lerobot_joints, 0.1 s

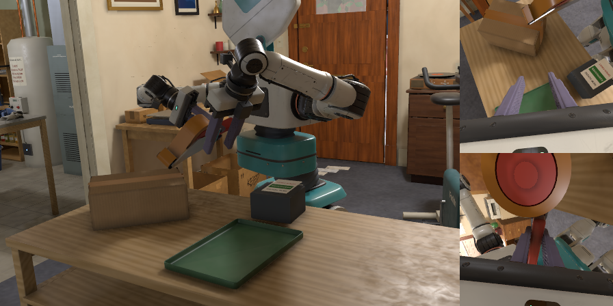R joints 90 38 -77 111 -42 64 51, 300 44 203, -42 72 -55, 6 -58 -81, 22. L joints 108 59 -83 68 -55 105 -67, 490 331 241, 0 -56 -83, -100 -3 2, 52. Torso joints 312. Base. Camera 1144 1340 517, -55 -80 -24, -82 57 -6
{"right_j1.pos": 90.2, "right_j2.pos": 38.3, "right_j3.pos": -77.4, "right_j4.pos": 111.1, "right_j5.pos": -42.1, "right_j6.pos": 63.5, "right_j7.pos": 50.7, "right_grip.pos": 17, "left_j1.pos": 108.1, "left_j2.pos": 59.5, "left_j3.pos": -83.4, "left_j4.pos": 67.6, "left_j5.pos": -54.6, "left_j6.pos": 104.8, "left_j7.pos": -67.1, "left_grip.pos": 40, "t1.pos": 312.4, "forward.pos": 0.0, "left.pos": 0.0, "turn_left.pos": 0.0}

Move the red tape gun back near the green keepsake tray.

{"right_j1.pos": 93.0, "right_j2.pos": 35.5, "right_j3.pos": -79.5, "right_j4.pos": 111.8, "right_j5.pos": -50.9, "right_j6.pos": 66.7, "right_j7.pos": 44.7, "right_grip.pos": 0, "left_j1.pos": 108.0, "left_j2.pos": 60.3, "left_j3.pos": -84.1, "left_j4.pos": 71.2, "left_j5.pos": -57.0, "left_j6.pos": 105.6, "left_j7.pos": -68.2, "left_grip.pos": 40, "t1.pos": 312.5, "forward.pos": 0.1, "left.pos": 0.0, "turn_left.pos": 0.0}
